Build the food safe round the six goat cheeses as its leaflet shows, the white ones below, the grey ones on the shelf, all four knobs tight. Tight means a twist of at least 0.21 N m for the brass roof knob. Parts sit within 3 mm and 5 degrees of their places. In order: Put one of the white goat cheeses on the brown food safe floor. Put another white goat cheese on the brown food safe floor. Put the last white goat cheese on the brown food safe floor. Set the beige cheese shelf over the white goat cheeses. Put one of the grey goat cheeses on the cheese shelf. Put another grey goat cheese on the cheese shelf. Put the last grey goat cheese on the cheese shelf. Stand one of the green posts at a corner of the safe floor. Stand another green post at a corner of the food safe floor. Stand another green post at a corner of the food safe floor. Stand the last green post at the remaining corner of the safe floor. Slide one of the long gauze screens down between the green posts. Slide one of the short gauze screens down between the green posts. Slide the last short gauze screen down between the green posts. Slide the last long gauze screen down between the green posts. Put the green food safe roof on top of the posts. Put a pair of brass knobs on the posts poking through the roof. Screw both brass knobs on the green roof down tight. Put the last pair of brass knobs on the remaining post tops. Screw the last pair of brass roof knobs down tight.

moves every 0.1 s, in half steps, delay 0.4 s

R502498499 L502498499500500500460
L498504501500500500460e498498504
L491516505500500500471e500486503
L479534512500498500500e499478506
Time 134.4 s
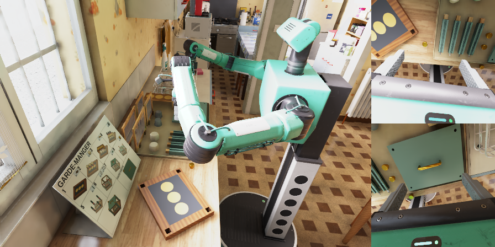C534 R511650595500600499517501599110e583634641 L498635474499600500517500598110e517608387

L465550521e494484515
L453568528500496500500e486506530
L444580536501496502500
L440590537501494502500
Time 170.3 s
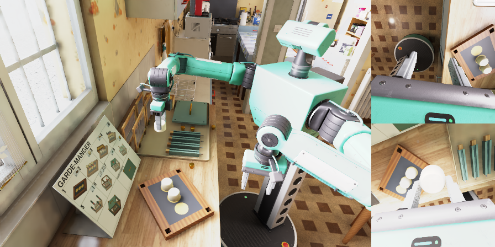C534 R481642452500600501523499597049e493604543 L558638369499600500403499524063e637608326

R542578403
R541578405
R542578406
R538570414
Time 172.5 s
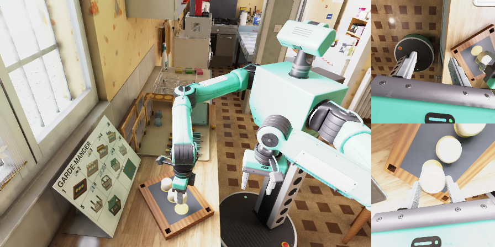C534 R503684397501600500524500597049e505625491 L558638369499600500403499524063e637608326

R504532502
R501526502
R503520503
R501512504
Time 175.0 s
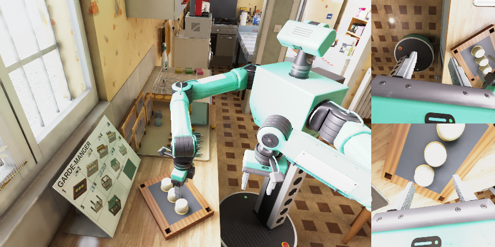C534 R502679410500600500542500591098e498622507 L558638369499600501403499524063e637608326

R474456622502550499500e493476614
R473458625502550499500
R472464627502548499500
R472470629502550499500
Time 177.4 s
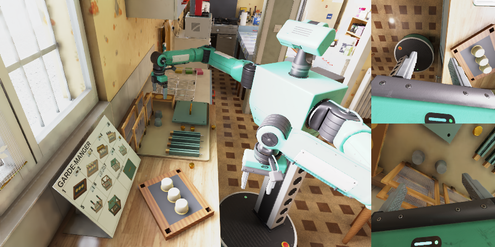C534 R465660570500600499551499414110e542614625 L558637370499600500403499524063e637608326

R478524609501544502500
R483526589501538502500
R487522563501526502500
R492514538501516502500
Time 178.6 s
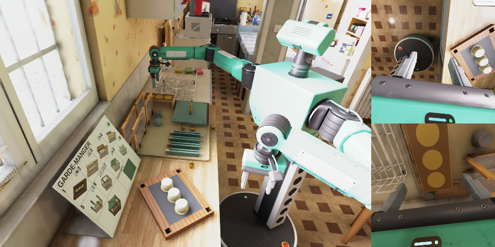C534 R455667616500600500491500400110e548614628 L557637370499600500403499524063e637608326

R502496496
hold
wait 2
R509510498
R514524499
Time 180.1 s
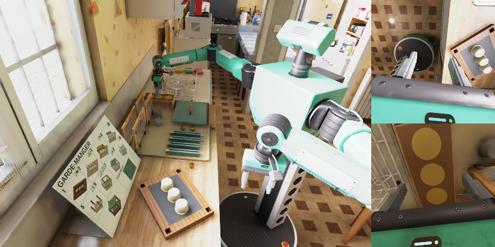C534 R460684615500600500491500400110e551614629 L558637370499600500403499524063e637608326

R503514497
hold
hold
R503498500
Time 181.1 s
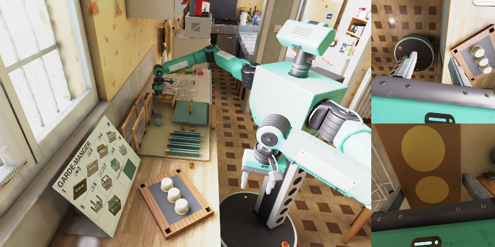C534 R460697615500600499491499400110e549615628 L557637370499600500403499524063e637608326

R502496499500500500490
R503492500500500500490
R504484499500500500490
R502468499
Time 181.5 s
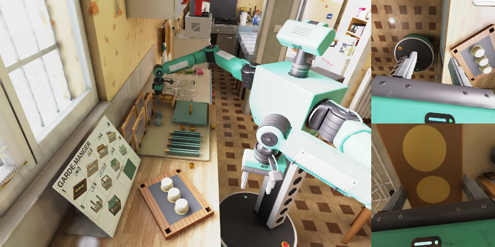C534 R460697615500600500491500400100e549615628 L557637370499600500403499524063e637608326

R502448499501502502500
R502430499
R503420500
R503426500
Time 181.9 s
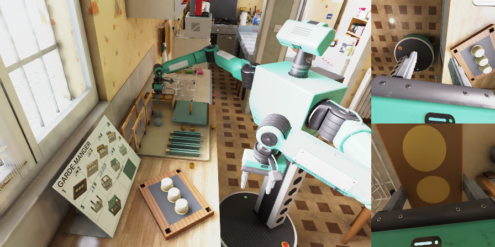C534 R460695615500600500491500400100e550615629 L557637370499600500403499524063e637608326

R502444499
R503466497
R502484499
hold
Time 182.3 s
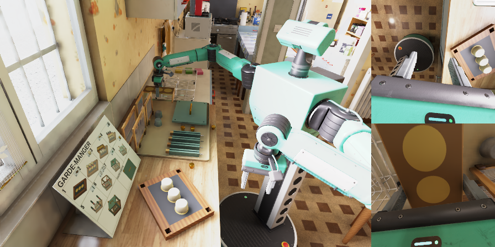C534 R460680615499600500490500400100e552613630 L558637370499600500403499524063e637608326

hold
hold
R518494493500502500500
R537492488500504500500
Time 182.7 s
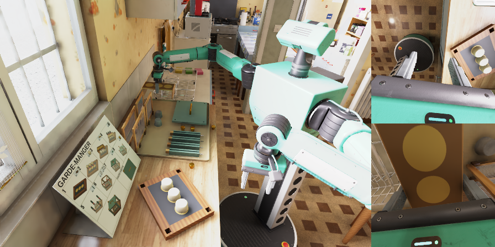C534 R460676615500600500490500400100e553613630 L557637370499600500403499524063e637608326

R563490482500508500500e548494520
R585490474500512500500e566494524
R598488458500514500500
R598488440500516500500
R579490417499518498500
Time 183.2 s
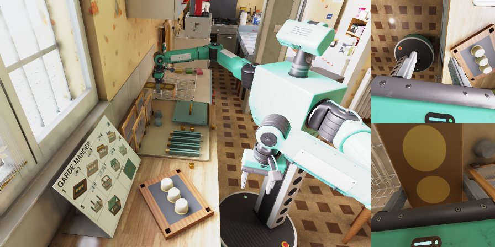C534 R464676614500600500488500401100e558612632 L557638370499600500403499524063e637608326

R557492399499518498500
R533496382499518498500
R520498370500518500500
R514498362500518500500
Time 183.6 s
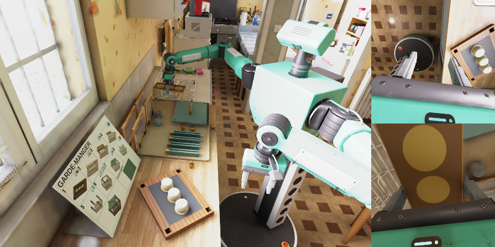C534 R484674604499600501477501403100e572609636 L558637370499600500403499524063e637608326

R515498364500518500500
R513496365497518500500
R514496362497518500500
R513498365498518501500
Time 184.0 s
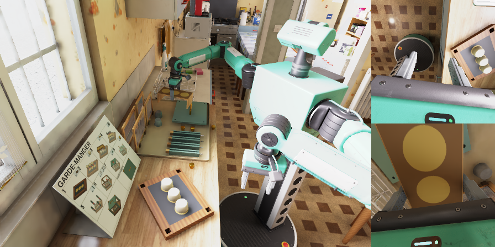C534 R490674578500600501464501407100e563610634 L557638370499600500403499524063e637608326

R515498366500516500500e393526435
R513498365500518500500e389522425
R512496366498518501500
R513496365498518501500
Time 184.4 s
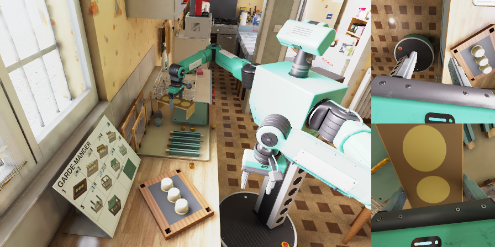C534 R492674550500600501452501412100e543616625 L557637370499600500403499524063e637608326

R515496364500518500500
R515500366500518500500
R515498366497518500500e421516379
R515498366497518500500e430508374
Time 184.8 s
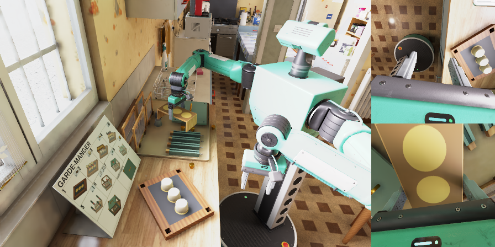C534 R494674525500600501442501419100e526619613 L557638370500600500403499524063e637608326

R513496368498518501500
R513498368498518501500
R515496366498518501500
R516498368498516501500
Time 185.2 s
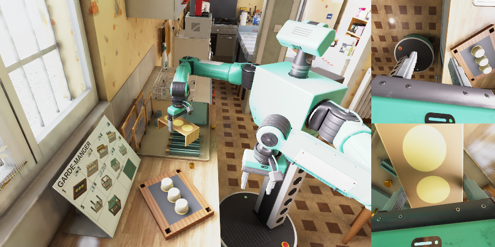C534 R497674493500600501430501428100e503624582 L557637369499600500403499524063e637608326

R518498371498516501500
R519498384500516500500
R518496402500514500500
R514496432498510501500
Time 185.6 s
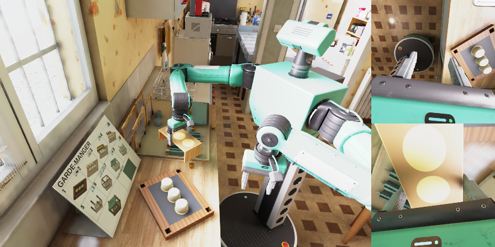C534 R499674468500600501422501437100e496625561 L558638369499600500403499524063e637608326

R511496460
R504496483497502500500
hold
hold
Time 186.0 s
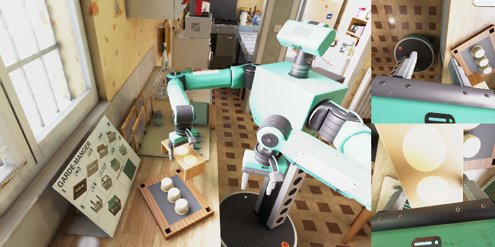C534 R503674443500600502416501446100e493627535 L558638369499600500403499524063e637608326

R501498504
hold
hold
R501498504
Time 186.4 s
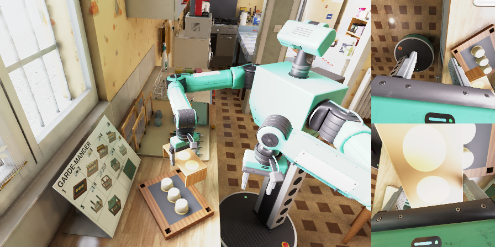C534 R505673437500600501414501449100e494627529 L558638369499600500403499525063e637608326

R501500507
hold
hold
hold
R498498491
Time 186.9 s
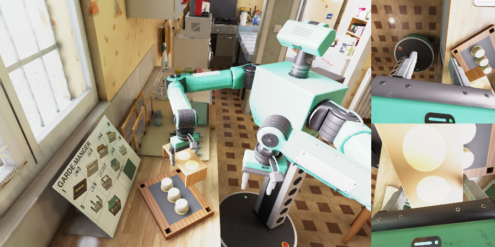C534 R505674437500600501414501448100e494627530 L558638369499600500403499524063e637608326

R493502479
R487506462
R481510446
R479510434
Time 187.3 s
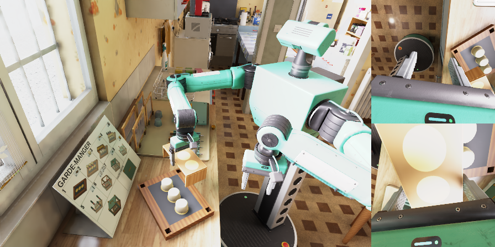C534 R505674437500600501414501449100e494627529 L558638369499600500403499524063e637608326

R478512432
R478514432
R478518438
R483526454
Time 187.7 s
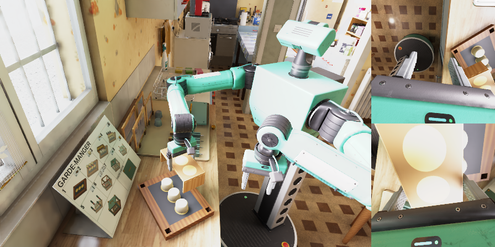C534 R501676427501600501414501448100e495628518 L558638369499600500403499524063e637608326

R490534472
R497538490
R500540500
R501532504
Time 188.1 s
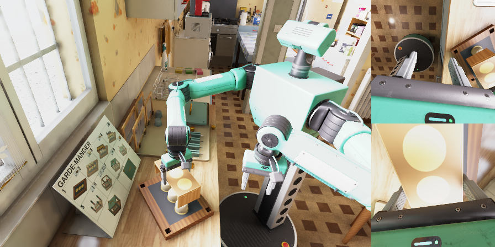C534 R497679415501600501414501449100e498628508 L558638369499600500403499524063e637608326

R501522502
R501514502
R503506503
hold
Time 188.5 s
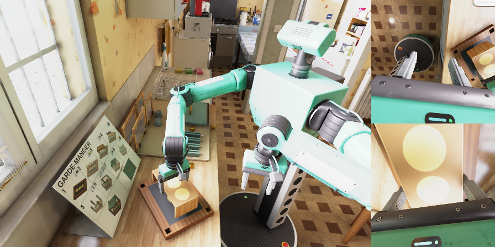C534 R495688410500600501414501448100e500632504 L558638369499600500403499524063e637608326

R501500504501500502514
hold
hold
hold
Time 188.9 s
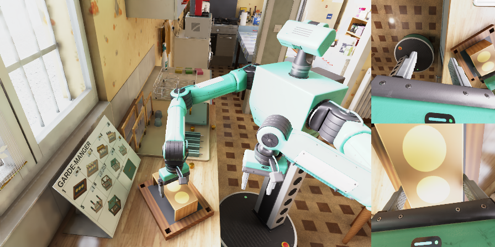C534 R495691410500600500414500449100e500634504 L558638369499600500403499524063e637608326

hold
hold
R503490503
R503480503
R499464506
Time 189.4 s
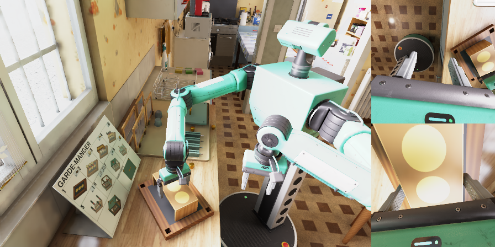C534 R495692410500600501414500449110e501634504 L558638369499600500403499524063e637608326

R497452513
R494448534
R490454557500498500460
R483470586500498500460
R478482609500496500464e476490597
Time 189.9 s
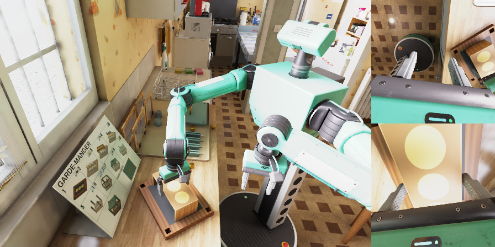C534 R495687411499600501414500449110e500631505 L558638369499600500403499524063e637608326

R475494624503496500500e481492612
R474500630503496500500
R474502630503496500500
R473502631
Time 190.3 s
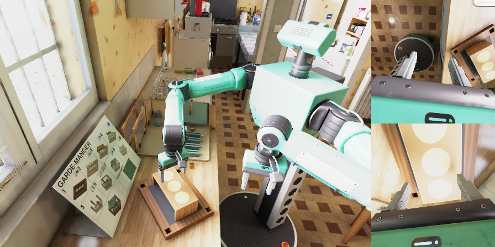C534 R493679421499600501415500448081e496628515 L558638369499600501403499524063e637608326

R473502634501496502500
R473504634501496502500
R473502631503496500500
R474502630503496500500
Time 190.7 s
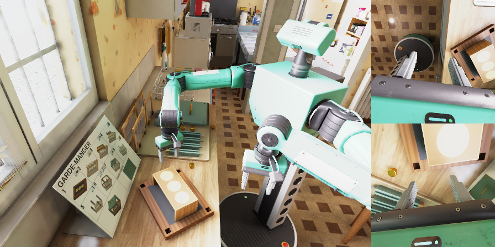C534 R487679451498600502417500445066e494627547 L558638369499600500403499524063e637608326

R473502631503496500500e539488610
R473502631503496500500e544484604
R473502628503496500500
R473502631501496502500
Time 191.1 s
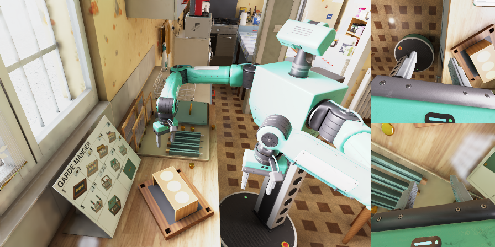C534 R481680478497600503418499443066e499626572 L558638369499600500403499524063e637608326

R474502630501496502500
R474500630503496500500
R473502631503496500500
R473502625
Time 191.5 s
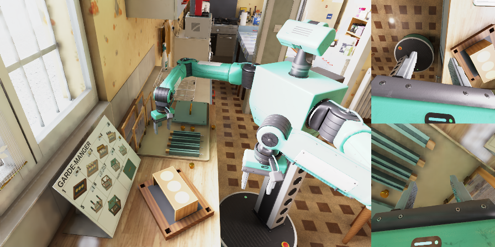C534 R475680502497600504420500440066e507624589 L558638369499600500403499524063e637607326

R477502614501498502500
R483500596504496502500
R487498570
R491498543
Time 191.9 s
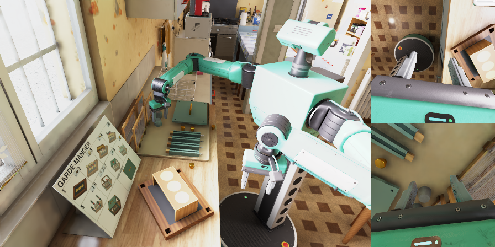C534 R468681533496600504422500438066e524621610 L558637370499600500403499524063e637608326

R497498521
hold
R503498500
hold
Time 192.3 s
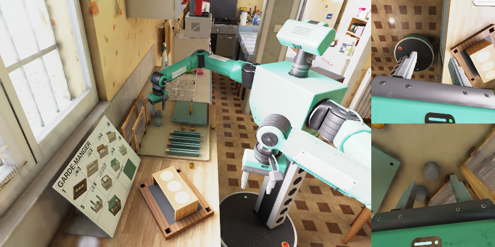C534 R465682551495600505423500436066e531619617 L558637370499600500403499524063e637608326

hold
hold
R503498497
hold
R503498497
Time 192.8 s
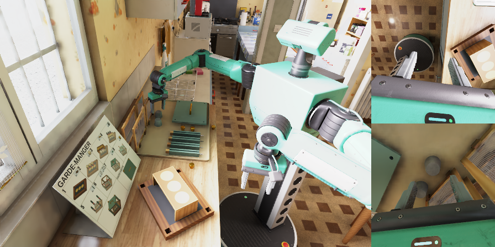C534 R464682553495600506423500436066e531619617 L557638370499600500403499524063e637608326

hold
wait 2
R505506503
R509518508
R510534510
